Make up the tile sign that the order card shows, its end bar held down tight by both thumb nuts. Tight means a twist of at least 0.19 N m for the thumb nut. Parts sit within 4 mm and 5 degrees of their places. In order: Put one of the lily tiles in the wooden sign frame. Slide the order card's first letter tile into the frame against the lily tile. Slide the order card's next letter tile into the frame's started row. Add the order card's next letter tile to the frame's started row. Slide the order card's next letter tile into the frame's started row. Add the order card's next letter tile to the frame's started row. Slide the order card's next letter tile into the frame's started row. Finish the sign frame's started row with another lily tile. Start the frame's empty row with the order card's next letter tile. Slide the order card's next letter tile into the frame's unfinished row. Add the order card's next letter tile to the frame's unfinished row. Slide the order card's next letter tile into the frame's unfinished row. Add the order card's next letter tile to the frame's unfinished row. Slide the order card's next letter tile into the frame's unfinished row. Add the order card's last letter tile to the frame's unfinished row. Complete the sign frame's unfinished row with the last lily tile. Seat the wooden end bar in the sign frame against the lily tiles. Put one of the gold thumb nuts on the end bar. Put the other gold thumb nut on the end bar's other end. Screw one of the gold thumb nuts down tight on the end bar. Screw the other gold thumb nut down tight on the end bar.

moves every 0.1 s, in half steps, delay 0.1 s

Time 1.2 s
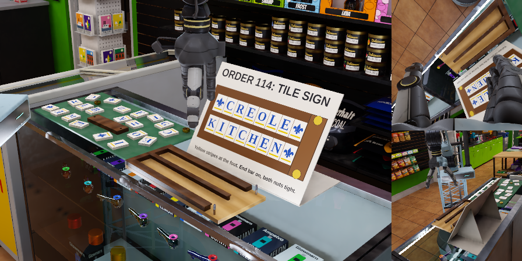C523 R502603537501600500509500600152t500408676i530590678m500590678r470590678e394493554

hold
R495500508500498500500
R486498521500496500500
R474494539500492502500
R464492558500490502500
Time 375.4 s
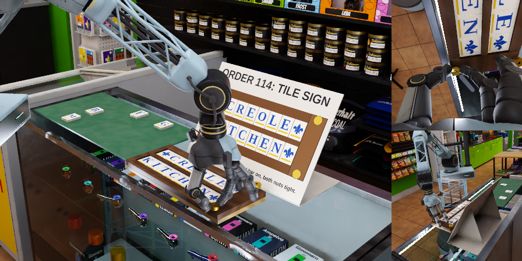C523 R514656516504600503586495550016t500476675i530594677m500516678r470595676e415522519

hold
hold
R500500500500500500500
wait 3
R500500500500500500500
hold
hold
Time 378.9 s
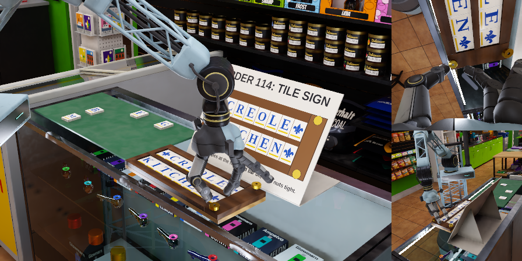C523 R516649517504600502591495541031t500472675i530624657m500526677r470624657e415519523

R557502550498568502500
R566500557498578502500
R568500558500580502500
R564498555500576500500
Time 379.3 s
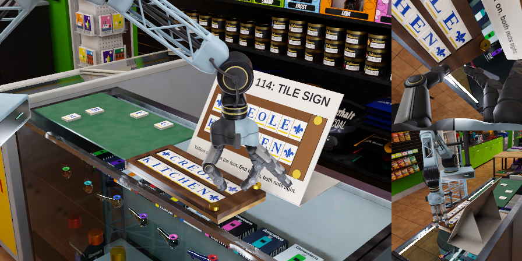C523 R527649526503600500600497497031t500472675i530624657m500526677r470624657e425522534

R555502548500568500500
R544498537498554500500e532526538
R533502528500542500500e525522527
R520506518500526500500e516516516
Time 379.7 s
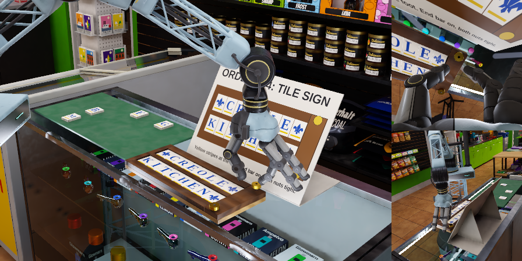C523 R540649537501600499585498448031t500472675i530624657m500526677r470624657e435530546

R511512511500514500500
R504510504500506500500
hold
R500498500
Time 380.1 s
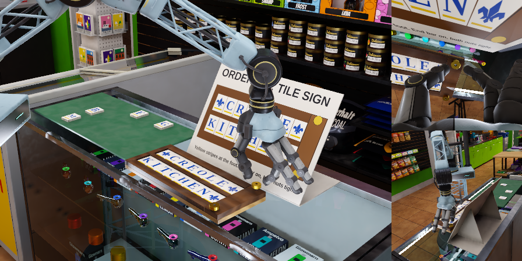C523 R542651539501600499579499439031t500472675i530624657m500526677r470624657e437531548

hold
hold
hold
hold
hold
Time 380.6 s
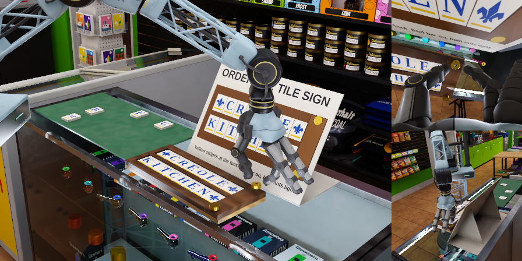C523 R542651539501600499579499439031t500472675i530624657m500526677r470624657e437531548

R498508502
R496516502
R496522502
R500520502
R500514502
